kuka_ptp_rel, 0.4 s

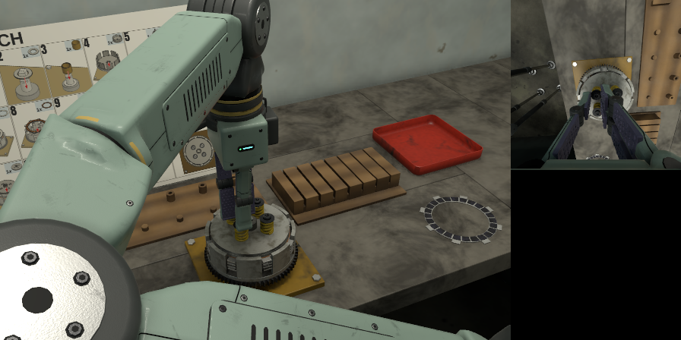R joints -71 111 74 117 64 94 -126, 620 50 122, 0 0 -100, 97 -24 0, 16. Torso joints 569. Base. Camera 167 286 538, 71 -41 -57, -51 -86 -3

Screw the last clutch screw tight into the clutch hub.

PTP_REL {A1 -0.19, A2 -0.02, A3 0.63, A4 0.43, A5 0.35, A6 -0.74, A7 -1.72}
GRIP(0.2)
